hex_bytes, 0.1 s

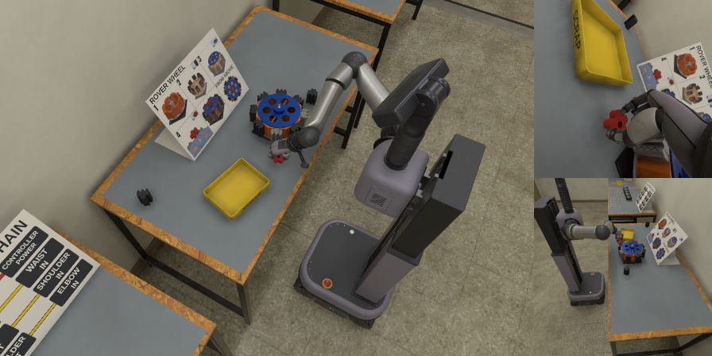R 52 1248 799, 2 99 16, -99 0 12, 16, tips 12 20 104, 13 60 105, 6 38 53, -9 36 47. Base. Camera 2104, 1 87 50, 100 -1 0

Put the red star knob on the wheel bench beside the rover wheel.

8108018538057F5800FD0800800800800800800800800800800800800800800800
